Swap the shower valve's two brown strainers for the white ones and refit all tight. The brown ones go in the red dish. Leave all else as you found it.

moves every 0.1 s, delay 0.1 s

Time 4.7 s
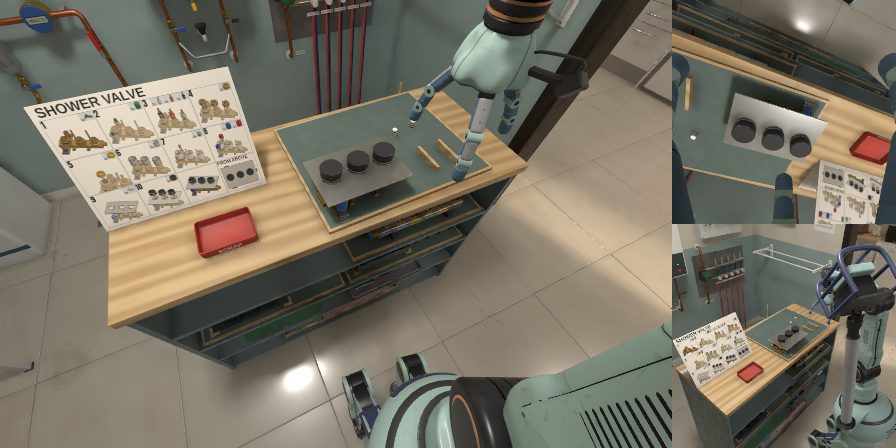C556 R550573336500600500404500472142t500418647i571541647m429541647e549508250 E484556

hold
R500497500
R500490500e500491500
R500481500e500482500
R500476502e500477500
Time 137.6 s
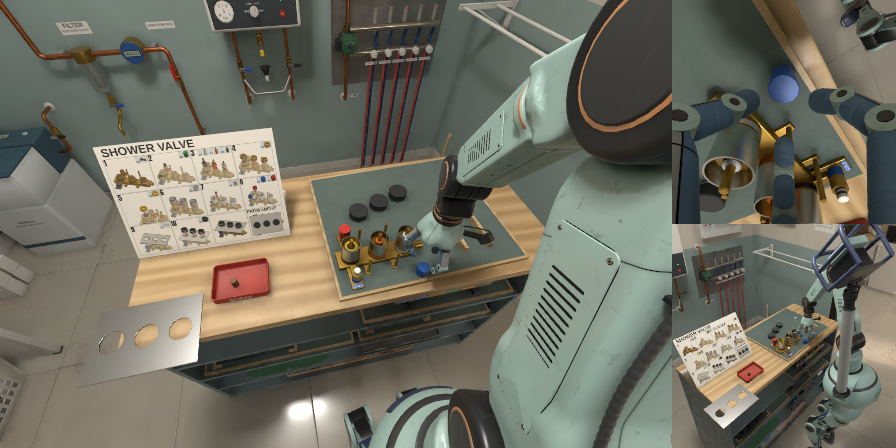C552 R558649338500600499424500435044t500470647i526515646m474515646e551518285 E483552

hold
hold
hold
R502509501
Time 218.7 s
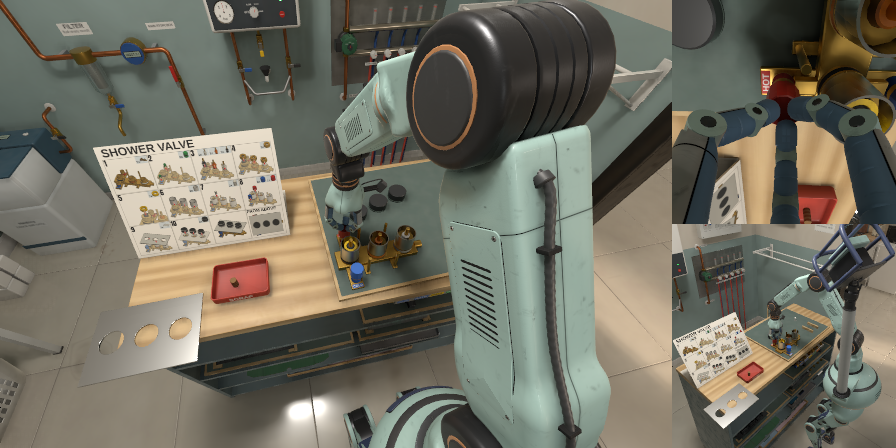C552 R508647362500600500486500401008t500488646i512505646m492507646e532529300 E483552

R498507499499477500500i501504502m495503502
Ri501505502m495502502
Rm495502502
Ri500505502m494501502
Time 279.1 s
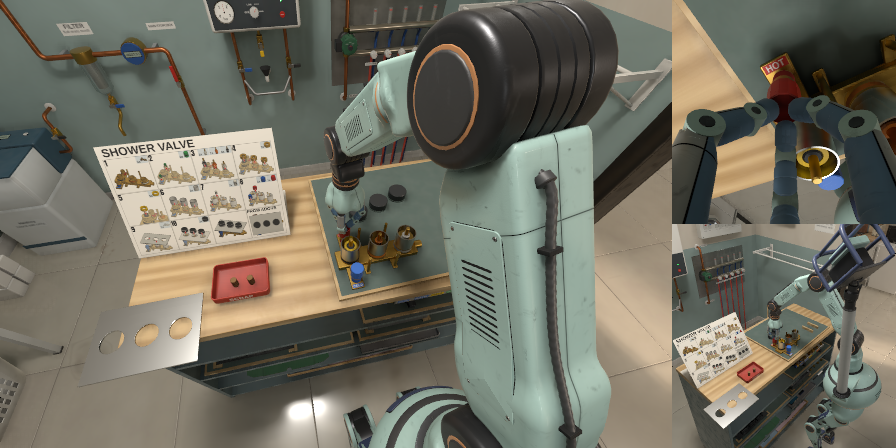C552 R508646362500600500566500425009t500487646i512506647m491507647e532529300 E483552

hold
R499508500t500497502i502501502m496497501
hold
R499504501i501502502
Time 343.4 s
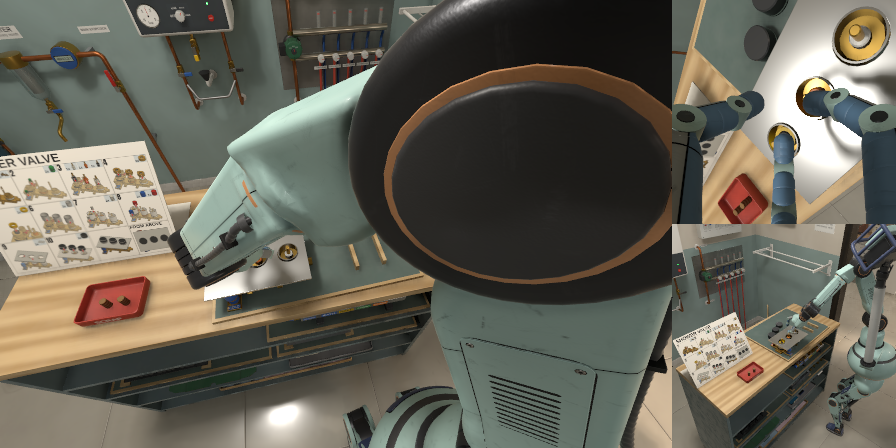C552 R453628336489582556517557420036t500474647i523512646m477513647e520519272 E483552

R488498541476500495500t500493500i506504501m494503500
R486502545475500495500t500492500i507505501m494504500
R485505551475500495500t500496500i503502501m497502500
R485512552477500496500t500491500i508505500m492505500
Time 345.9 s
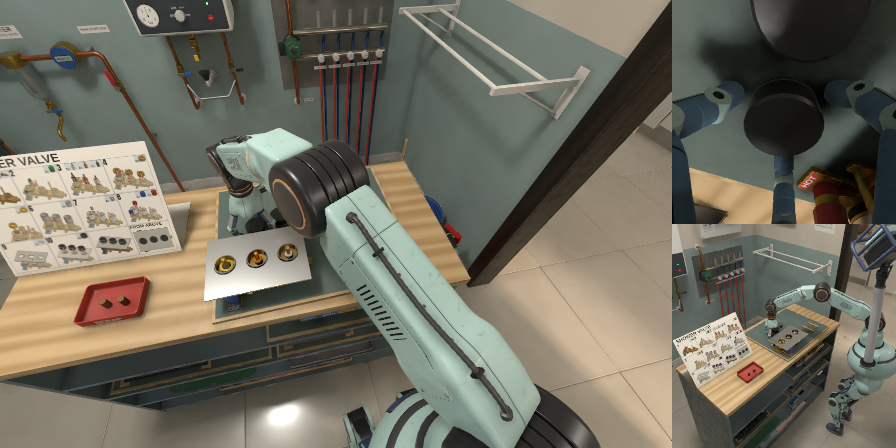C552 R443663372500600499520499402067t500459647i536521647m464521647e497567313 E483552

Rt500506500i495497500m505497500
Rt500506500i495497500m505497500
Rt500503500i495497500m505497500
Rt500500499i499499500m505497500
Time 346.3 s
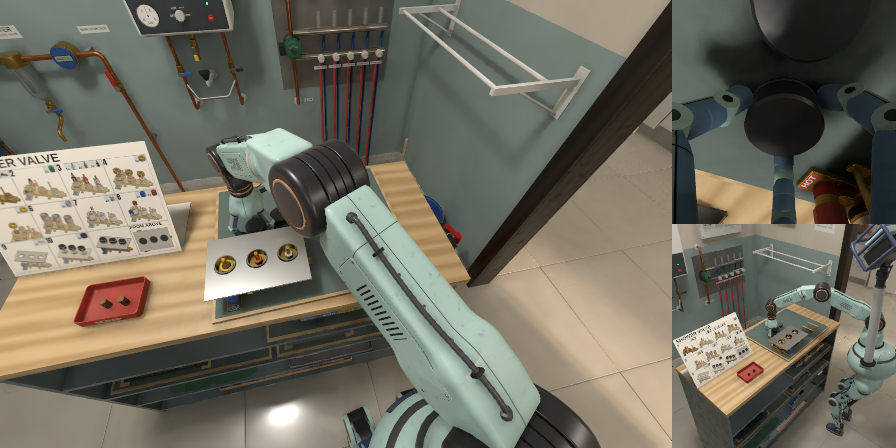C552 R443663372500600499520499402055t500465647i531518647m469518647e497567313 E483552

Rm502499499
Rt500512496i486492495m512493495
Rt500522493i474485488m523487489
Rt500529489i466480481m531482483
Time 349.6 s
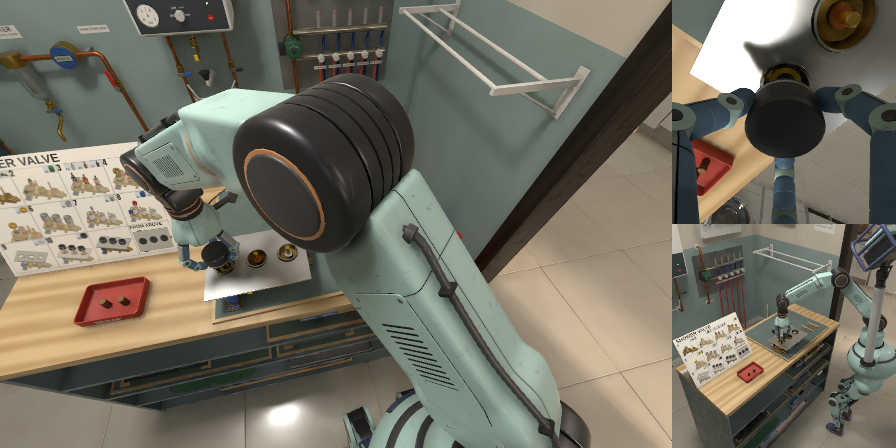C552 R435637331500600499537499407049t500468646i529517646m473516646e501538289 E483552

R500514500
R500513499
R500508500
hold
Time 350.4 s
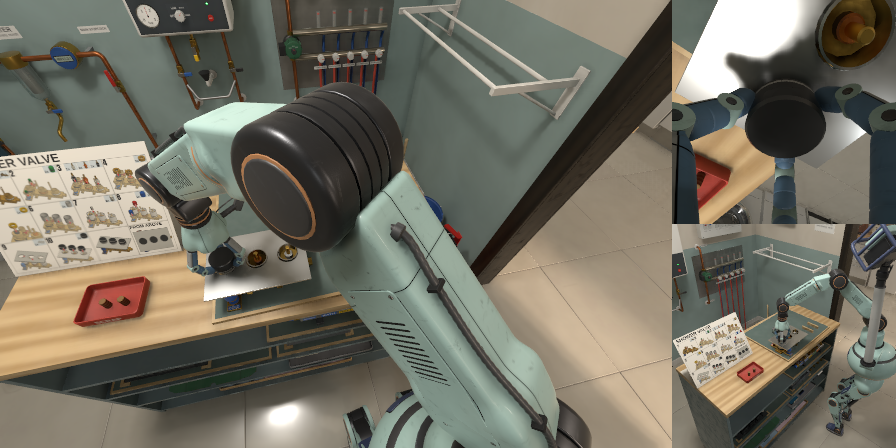C552 R436642332500600499537499407048t500468646i529517646m473516646e500540290 E483552

R499498500
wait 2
R499500500
R499501500t500520493i475484489m524485489
Rt500507498i491494497m508495497
Rt500499500i501500500m499500500
Rt500497500i502501500m497501500
Rt500495500i504502500m496502500
Rt500486500i511506500m487507500
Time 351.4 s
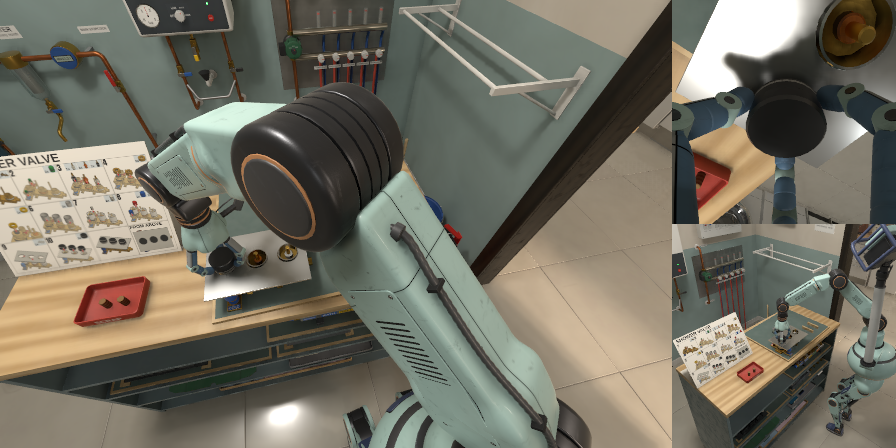C552 R436642332500600499537499407053t500466646i532518647m472517646e499540290 E483552

Ri511506499
Rt500492500i507504500m492504500
Ri502501500
hold
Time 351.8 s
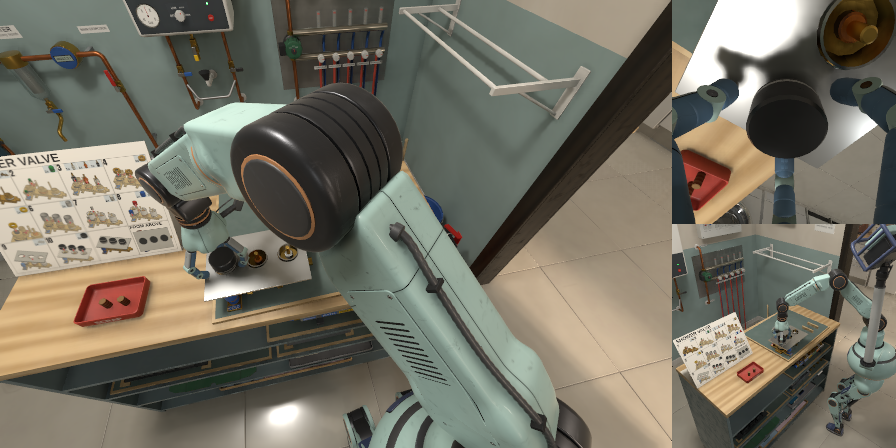C552 R436643332500600499537499407078t500453646i542524646m460523646e499540290 E483552

R500499500i499499500
R500491500
R501480502
R505471510500501500500t500505500i494497500m506496500
R510470522500502500500t500501500i499500500m501499500
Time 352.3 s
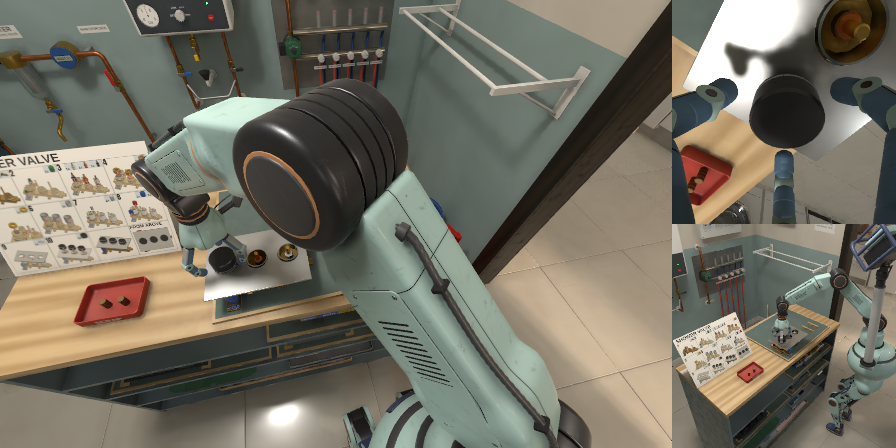C552 R436638332500600499537499407078t500453646i541524647m460523646e501538290 E483552

R518481538500503500500t500507500i491495499m509495499
R524493551500505500500t500499500i501500500m498501500
R526500556500506499500
R527501556500506499500
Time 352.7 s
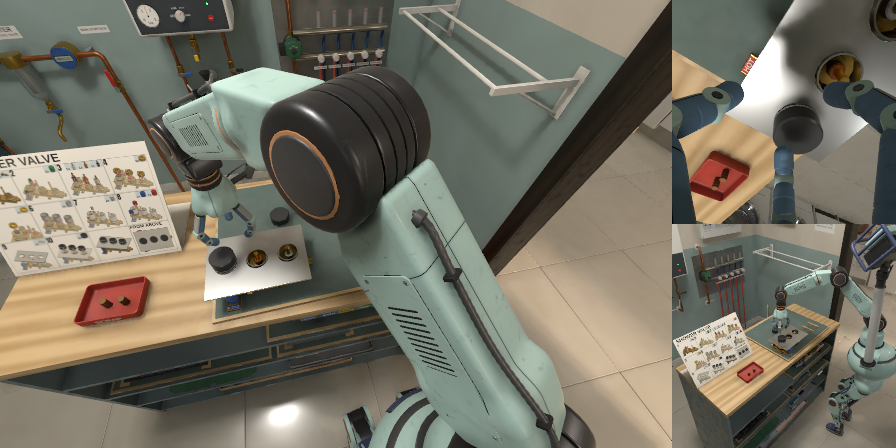C552 R443630347500600499532499405066t500458646i535520646m465520646e505539295 E483552

R527501555500505500500
R526503554501505500500
R523516548501505500500
R519530539501504500500
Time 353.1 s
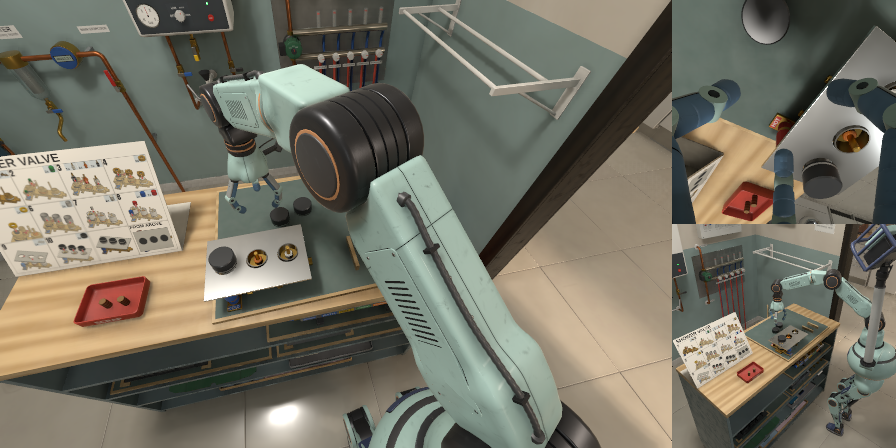C552 R454630371500600499524499403074t500455646i539522647m461522646e507548307 E483552

R510541521
R503543505501501500500
R500536499
R500525499
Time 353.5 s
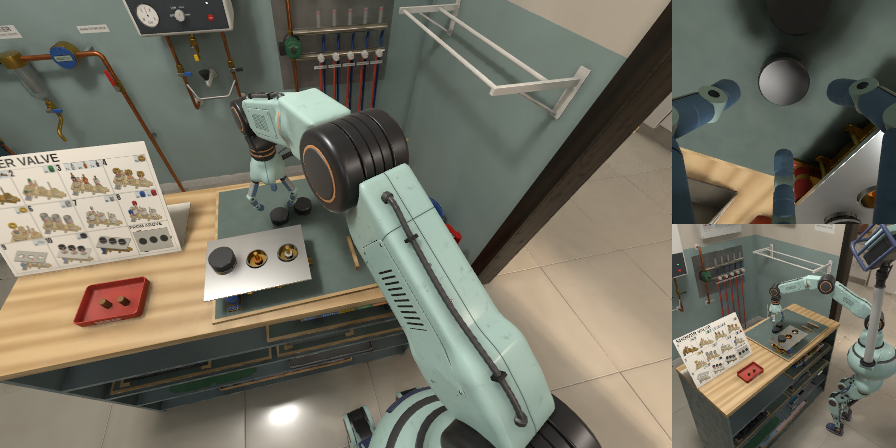C552 R460648382500600499520499402074t500455646i539522647m461522646e507560316 E483552

R500513500
hold
hold
hold
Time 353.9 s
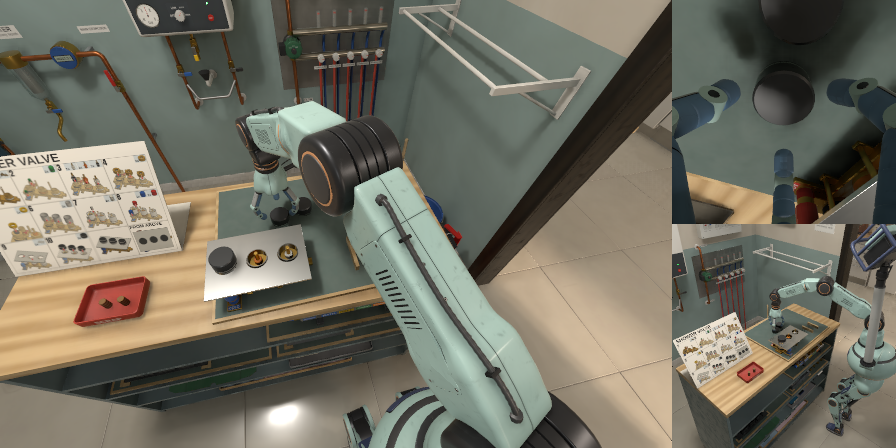C552 R460653382500600499520499402074t500455646i539522647m461522646e507561316 E483552

R500510499
R500520499
R500524500
R500521500
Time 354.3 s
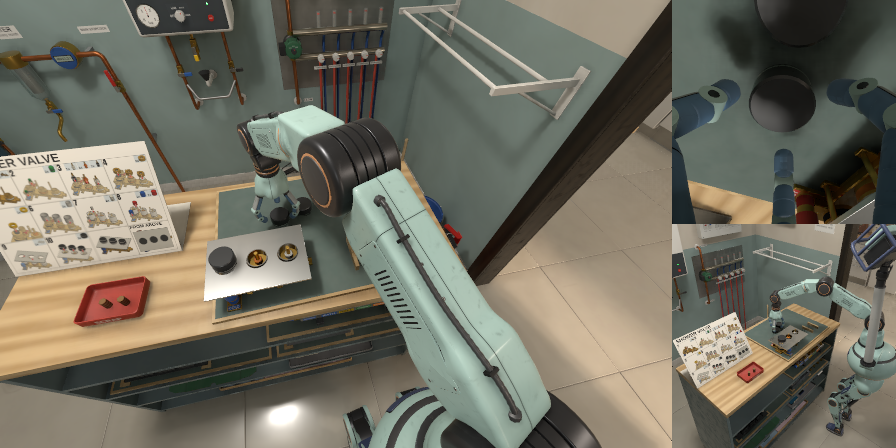C552 R460657382500600499520499402074t500455646i539522647m461522646e506562317 E483552

R500513500
hold
hold
R500500500t500505500i495498500m504498500
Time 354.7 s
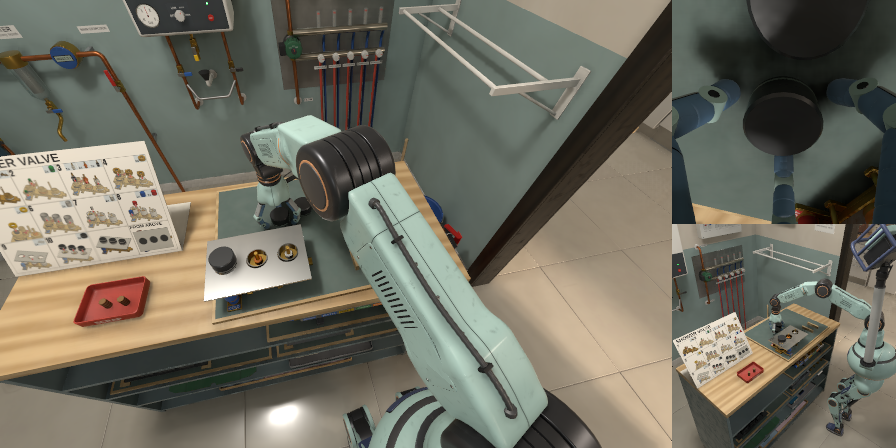C552 R460663382500600499520499402074t500455646i539522647m461522646e505565318 E483552

hold
Rt500505500m504498500
Rt500505500i496497500m504498500
Rt500504500i496497500m504498500
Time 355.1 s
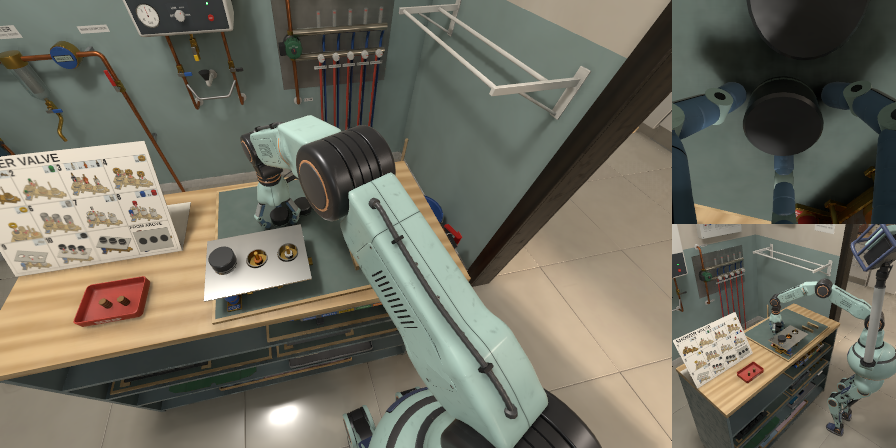C552 R459663382500600499520499402065t500460646i535520647m465520646e505565318 E483552

Rt500504500i496497500m504498500
Rt500504500i495498500m504498500
Rt500504500i495498500m504498500
Rt500499500i499500500m504498500
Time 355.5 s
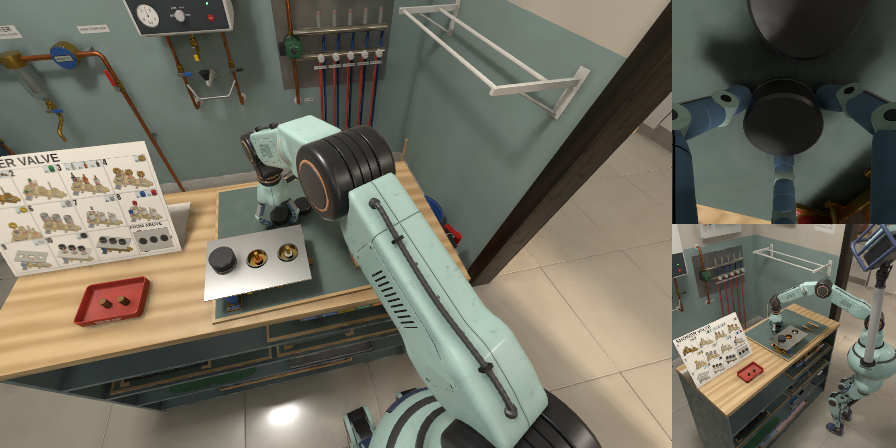C552 R460663382500600499520499402054t500465647i530518647m470518646e505565318 E483552

Ri501500500m504498500
Rm501499500
Rt500511497i487492495m511493496
Rt500521494i474485489m523487490
Rt500528489i467480482m531482482
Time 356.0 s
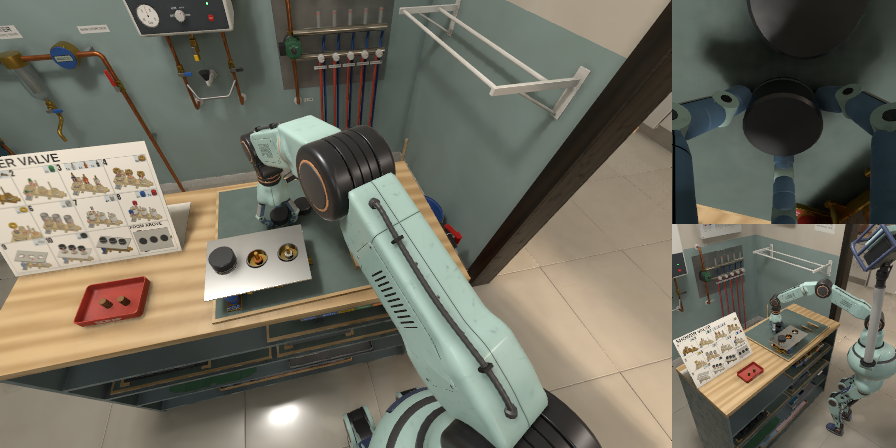C552 R460663382500600499520499402050t500466646i528517646m473515646e505565318 E483552

Ri468481483m531483483
hold
R500498500
R500488500t500525490
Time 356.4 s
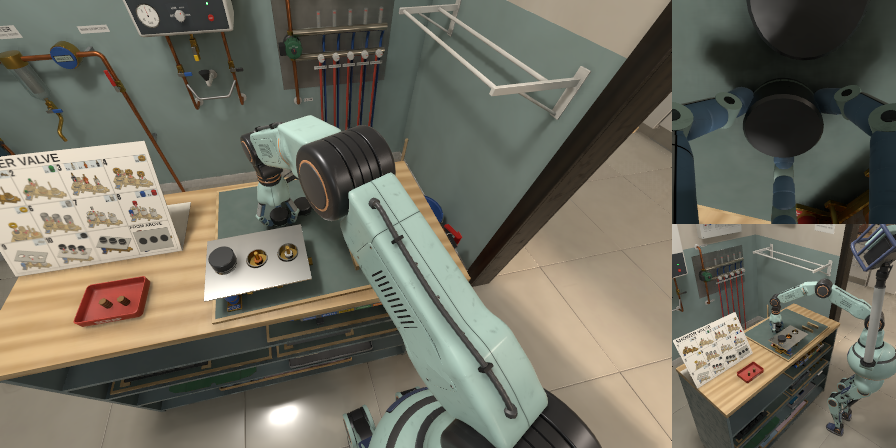C552 R460663382500600499520499402049t500467646i528517646m473515646e505565318 E483552

R500476500
R500460501
R499448499
R498440492
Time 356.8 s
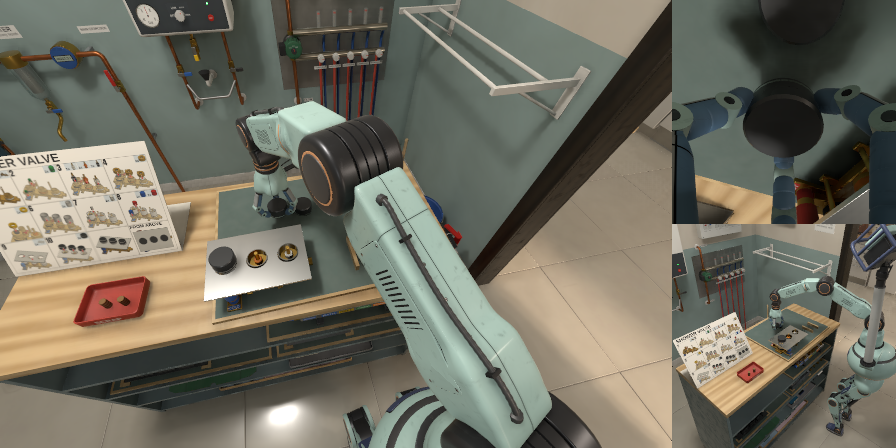C552 R460650382500600500520500402049t500467646i528517646m473515646e507561316 E483552

R496443480499499500500
R492461460499496500500
R489481443500493499500
R487493433500493499500
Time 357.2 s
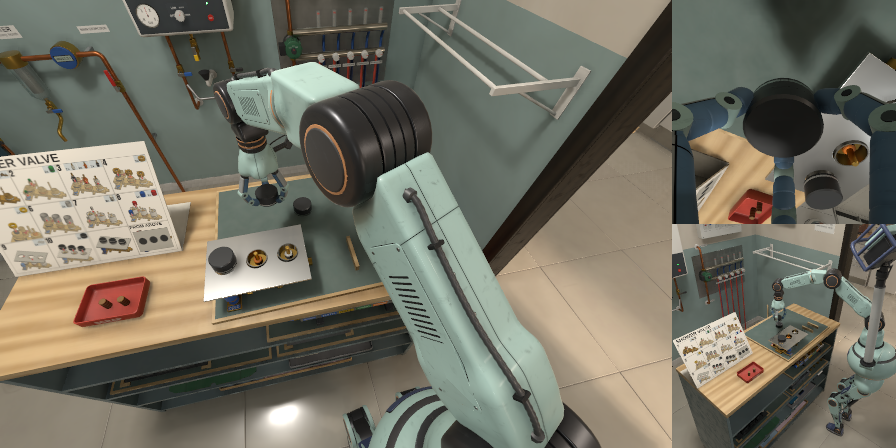C552 R457630369500600499524500403049t500467646i528517646m473515646e509546307 E483552

R488497433499493500500
R489499437499494500500
R490499446499495500500
R492499457499495500500
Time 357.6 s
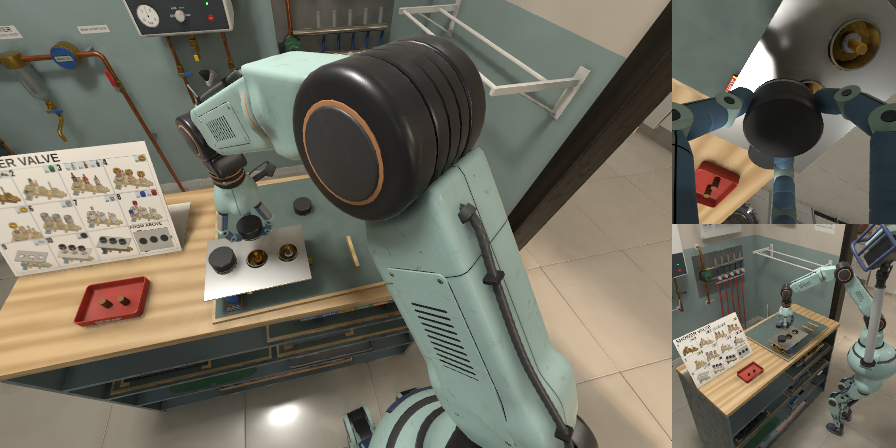C552 R452629342500600500533500406048t500467646i528517646m473516646e511532292 E483552

R495500470
R497500485499499500500
hold
hold
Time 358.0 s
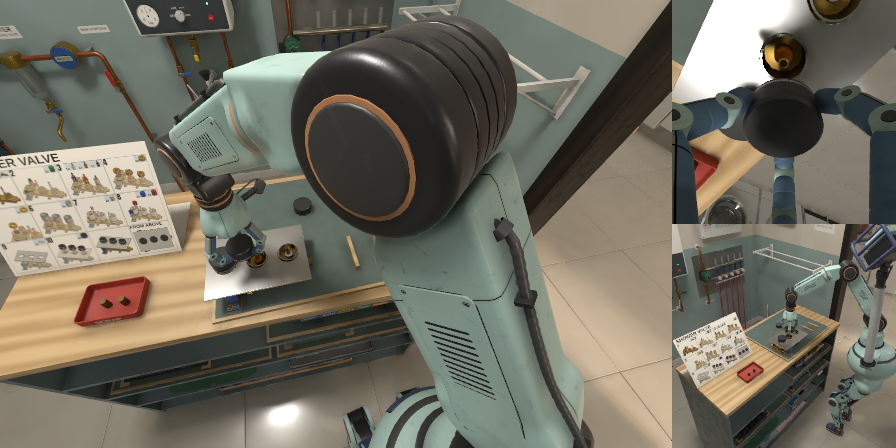C552 R450629331500600500537500407048t500467646i528517646m473516646e512528285 E483552

hold
R505507505
R509515511
R510520512
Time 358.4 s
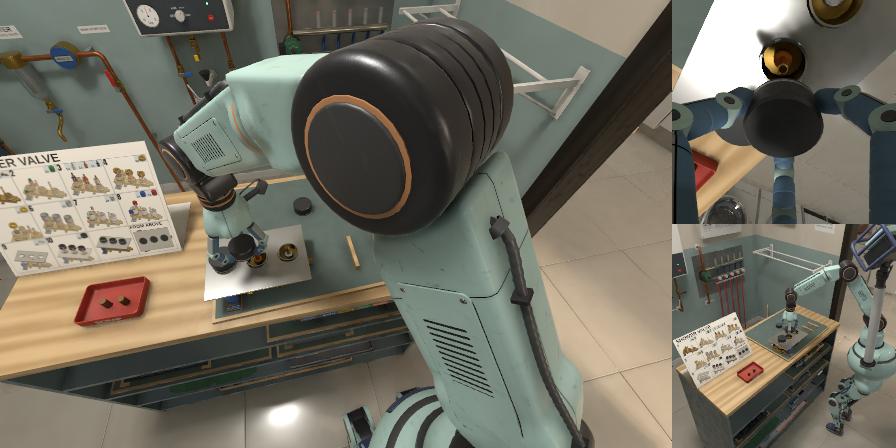C552 R452632333500600499537499407048t500467646i528517646m473516646e512529287 E483552

R508521510
R505519505
R502517502
R500514500
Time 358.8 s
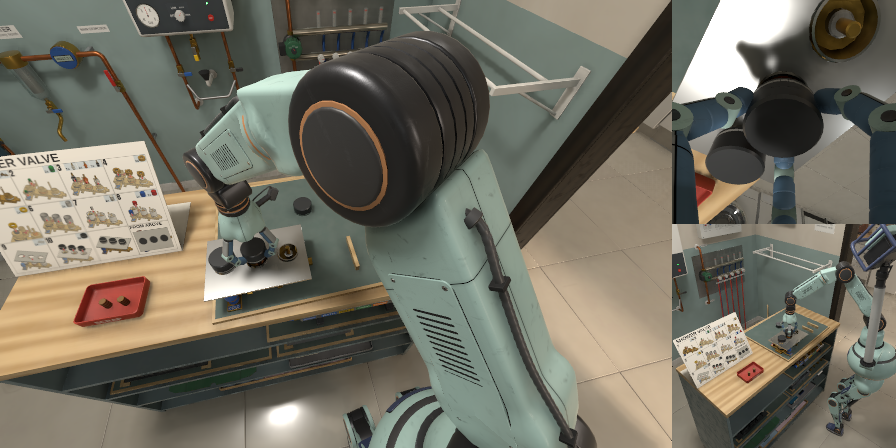C552 R454639336500600499537499407048t500467646i528517646m473516646e511531290 E483552

R500513499
R500507500
R500505499
hold
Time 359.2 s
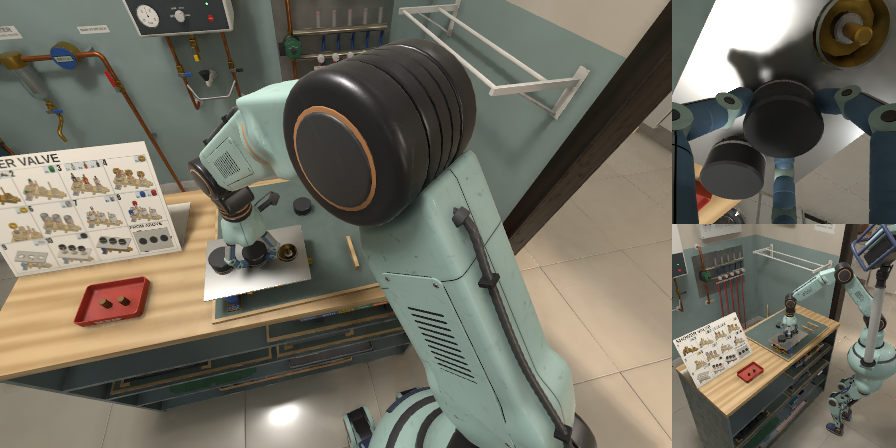C552 R454643336500600500537500407048t500467646i528517646m473516645e510533291 E483552

R500505499
hold
R500502499
R500499499
R500499499
hold
Ri469480483m531484484
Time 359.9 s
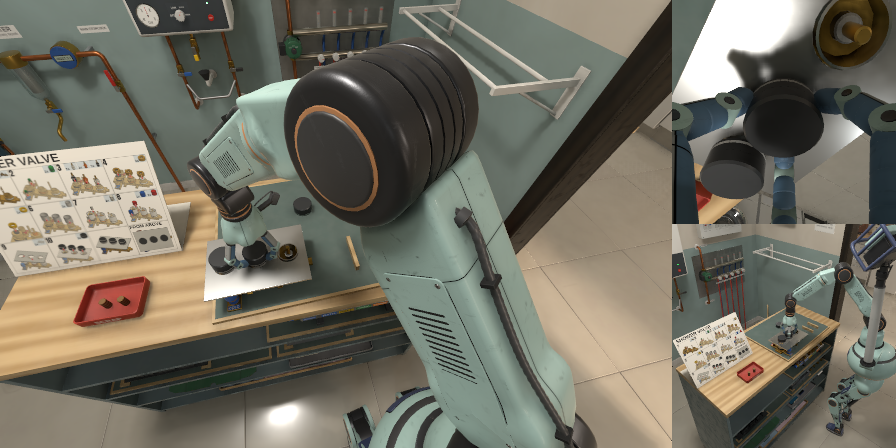C552 R454642336500600499537499407048t500467646i528517646m474516646e510532290 E483552

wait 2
R500501499
R500502499t500519493i476485489m524487489
Rt500507498i491494497m509495497
Rt500499500i501500500m499500500
Rt500497500i503502500m497502500
Rt500496500i504503500m496503500
R500502500t500487500i512507500m487508500
Rt500487500i510505500
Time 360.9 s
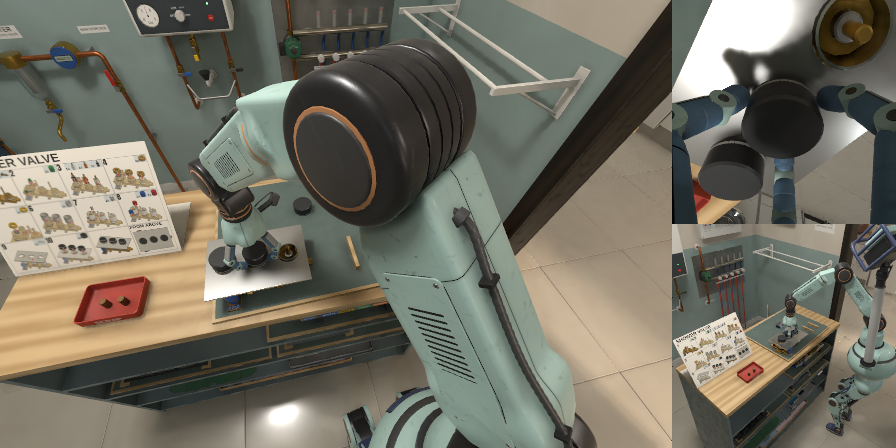C552 R454643336500600499537499407058t500462646i532519646m470518646e510532291 E483552

Rt500493500m492505500
hold
Rt500501501m499500501
R500498500
R500489500
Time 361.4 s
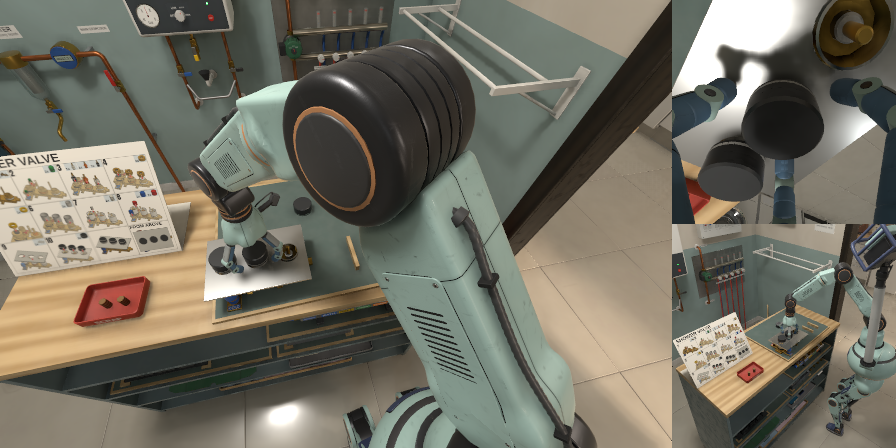C552 R454643336500600499537499407078t500452646i541524646m460524646e510533291 E483552

R500479502
R504471513500501500500t500506499i493496500m507496499
R510470527500502500500t500501500i499499501m501499500
R516481543500504500500t500508499i490494499m510494498
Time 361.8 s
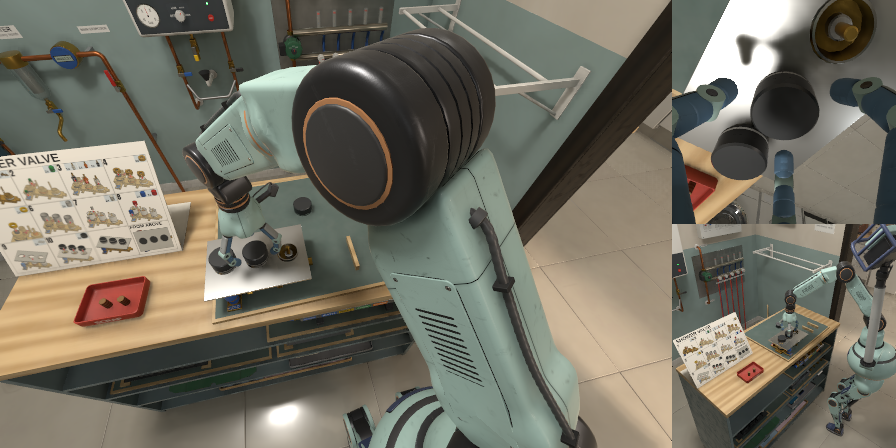C552 R455635338500600499536499407076t500454647i540523646m460523647e512530290 E483552

R521494555500506500500t500499500i502501500m498501500
R523501560500506500500i502501500
R524501561500506499500
R523501560500506499500
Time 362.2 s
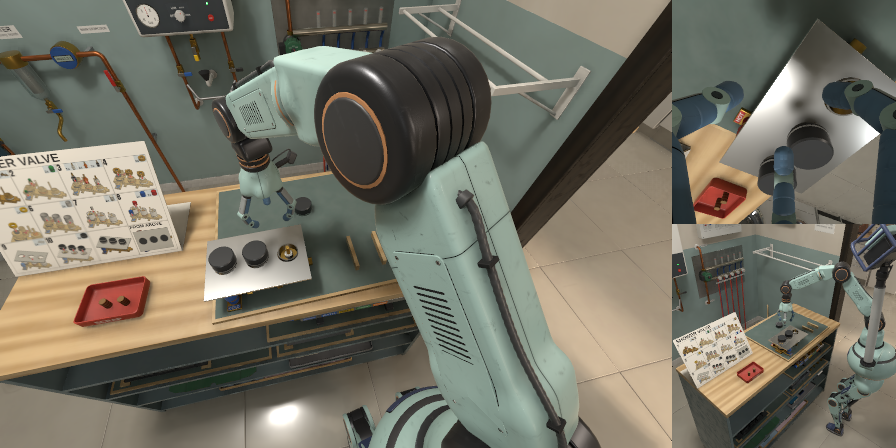C552 R463630360500600499529499404070t500456646i537521646m463521646e515535299 E483552

R523504560501506500500
R521514555501505500500
R519526547501505500500
R511539526
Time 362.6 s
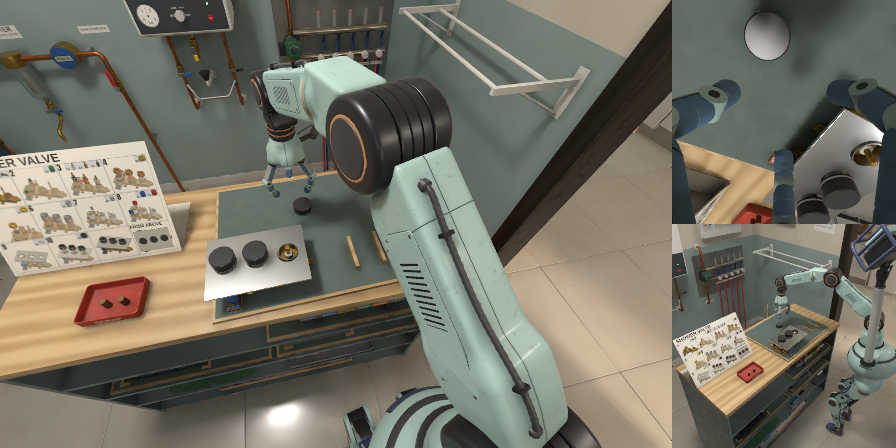C552 R473632385500600498521498402073t500455646i539522647m461522646e516550314 E483552

R504546508
R499539499
R499528499
R500514500
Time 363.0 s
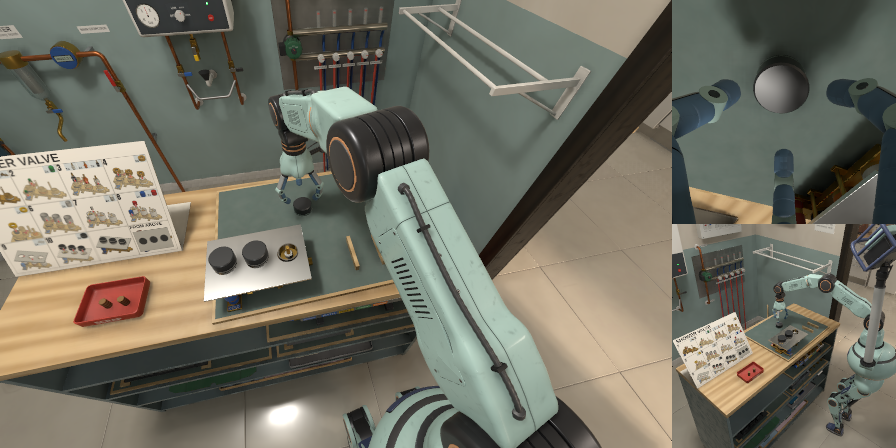C552 R476649392500600499519498402073t500455646i539522647m461522646e515560320 E483552

R500505500
hold
hold
R499510500
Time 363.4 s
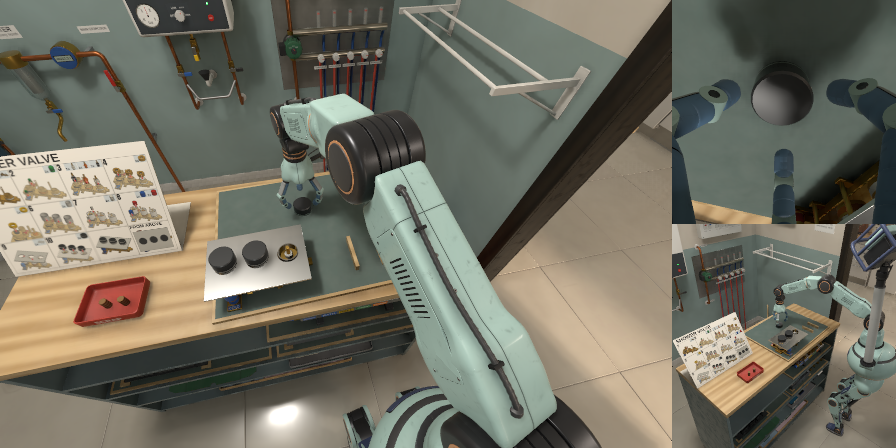C552 R476653392500600499519499402073t500455646i539522647m461522646e515561321 E483552

R499520500
R500524500
R500521500
R500513500
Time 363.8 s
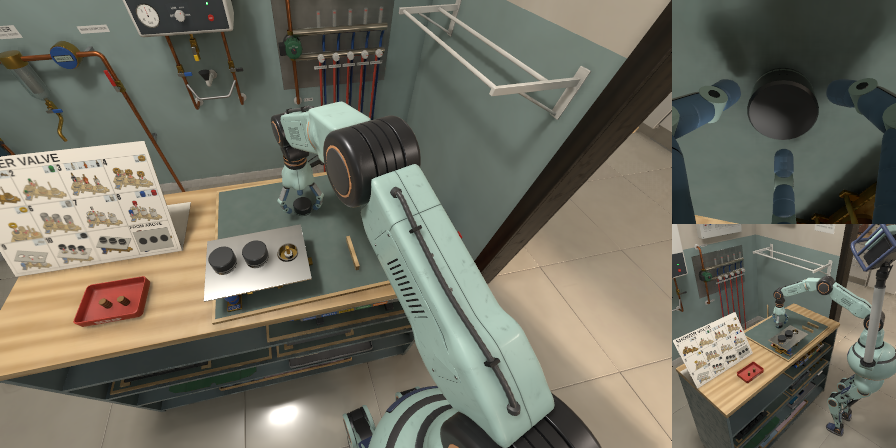C552 R476660392500600499519499402073t500455646i539522647m461522646e514565322 E483552

hold
hold
Rt500505500i496498500m504498500
hold
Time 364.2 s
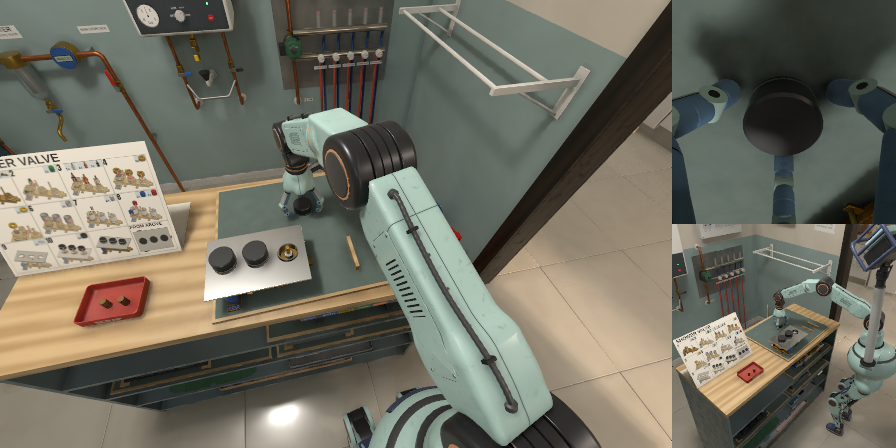C552 R476663392500600499519499402073t500455646i539522647m461522646e513566323 E483552

Rt500505500i496498500m504498500
Rt500505500i496498500m504498500
Rt500505500i496498500m504498500
Rt500505500i496497500m504498500
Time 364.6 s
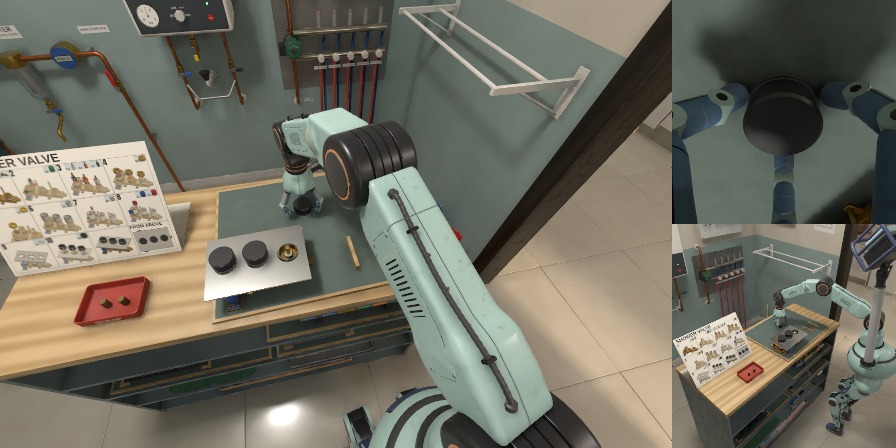C552 R476663392500600499519499402062t500462646i534520647m466520646e513566323 E483552

Rt500505500i496497500m504498500
Rt500499500i496497500m504498500
Ri499500500m504497500
Rm504497500
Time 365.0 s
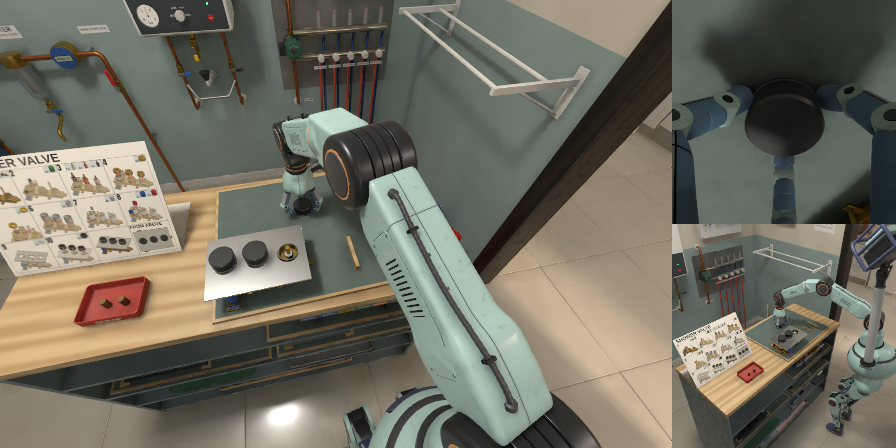C552 R476663392500600499519499402054t500464647i530518647m471517646e513566323 E483552

Ri501500500m501499500
Rt500510498i487492496m511494496
Rt500520493i475485489m523487489
Rt500527489i467481482m531482482
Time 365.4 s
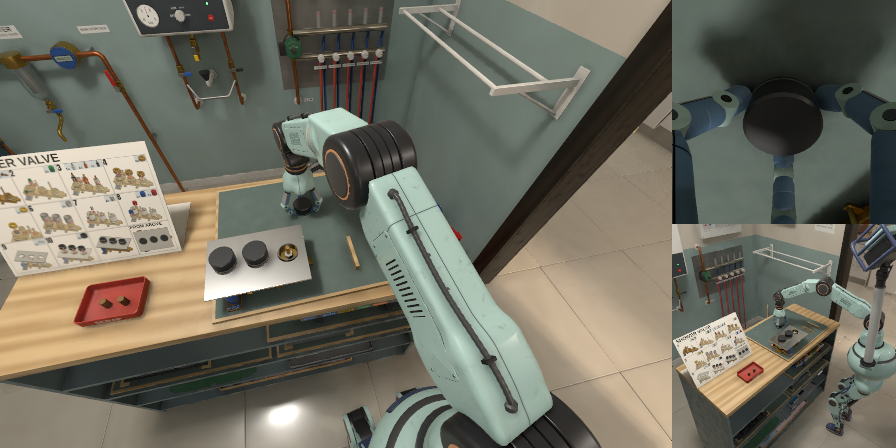C552 R476663392500600499519499402051t500465646i529516646m473515646e513566323 E483552

Rt500526490
R500498500m530483484
R500490500i469482483
R500479500
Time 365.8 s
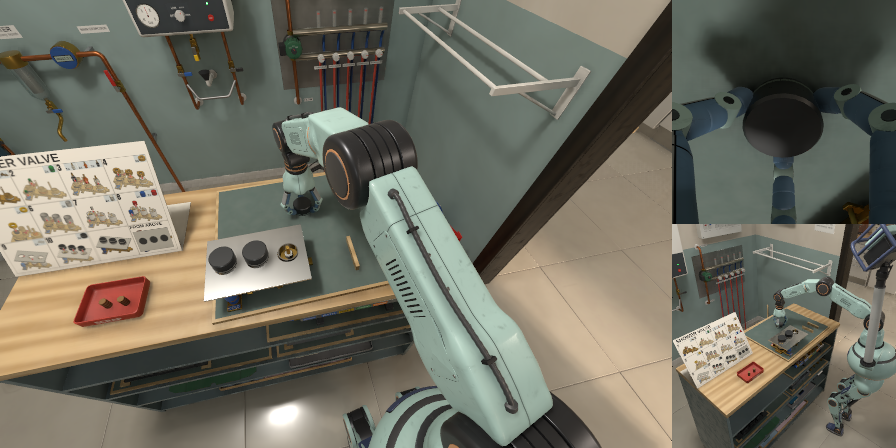C552 R476662392500600499519499402049t500466646i528517646m473515645e514566323 E483552

R500465500
R499453500
R499444497
R498443490
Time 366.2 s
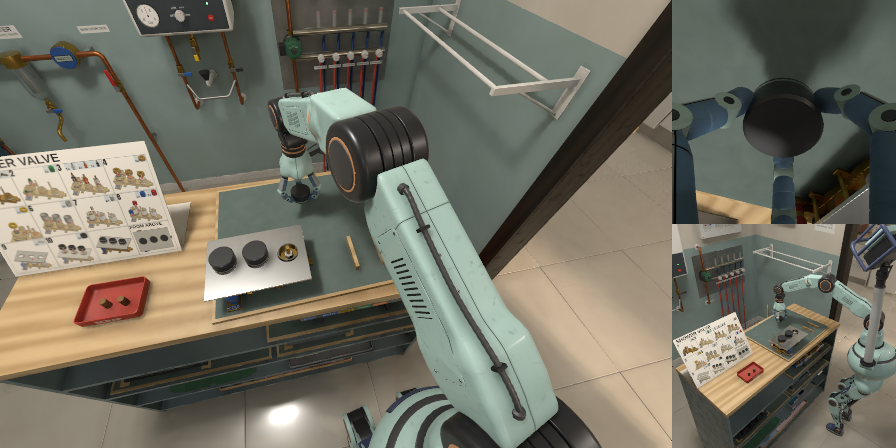C552 R476646392500600499519499402049t500467646i528517646m473515645e515560320 E483552

R496457471500497500500
R494474452499495500500
R493487441499494499500
R492495438499494499500
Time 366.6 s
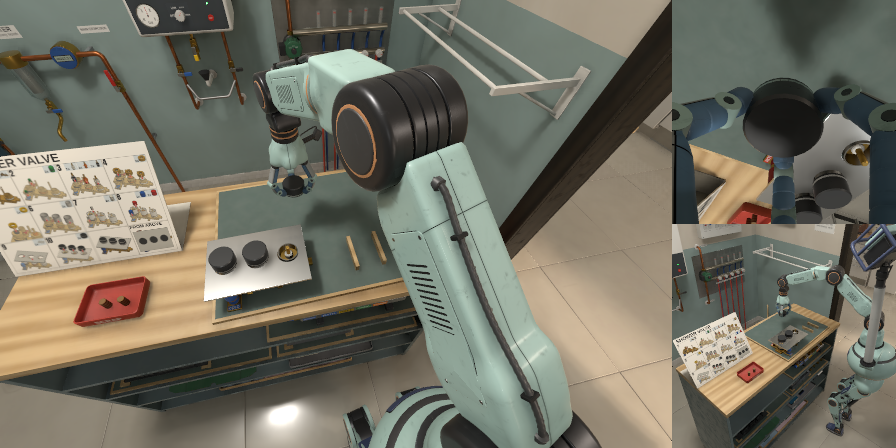C552 R474629377500600500523500403049t500467646i528517646m473515645e517544309 E483552

R492499438499494500500
R492499438499494500500
R493499443499494500500
R493500451499495500500
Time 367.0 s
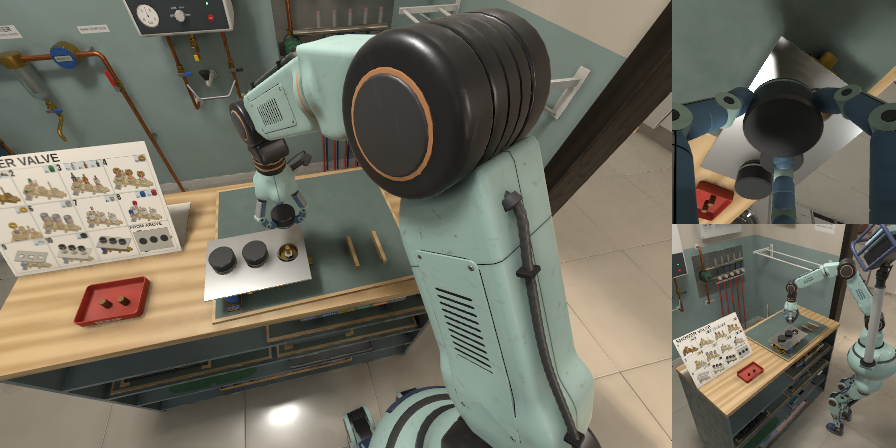C552 R470629350500600500532500405049t500467646i528517646m473515645e520529293 E483552

R495500463499496500500
R497500475499497500500
R498500487
hold
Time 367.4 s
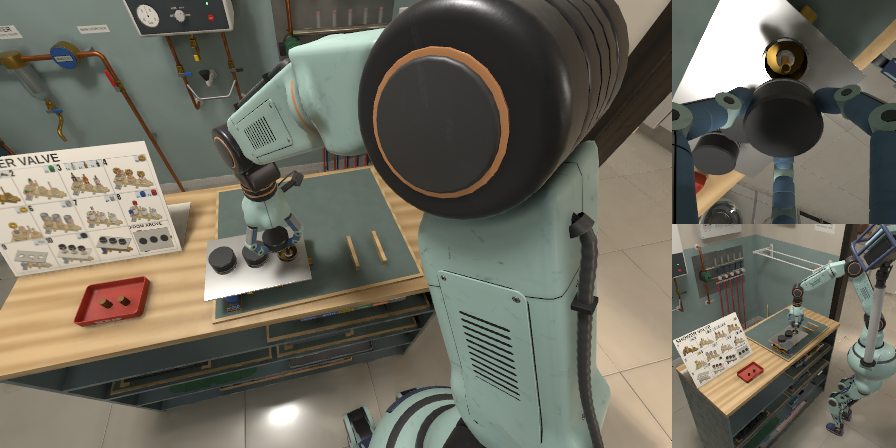C552 R469629336500600499537499407049t500467646i528517646m473515645e522523285 E483552

hold
R500500500
R501501501
R505507505
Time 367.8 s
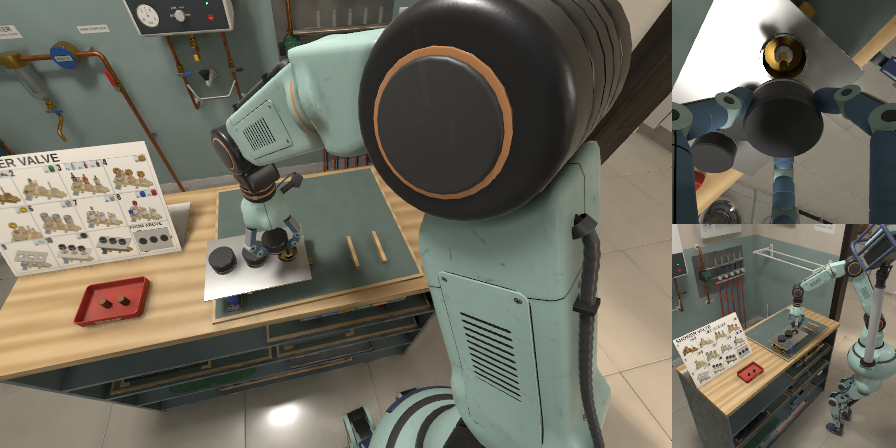C552 R469629336500600499537499407049t500467646i528517646m473515645e522523284 E483552

R509514510
R510519511
R508520510i470481483m530484484
R505519506
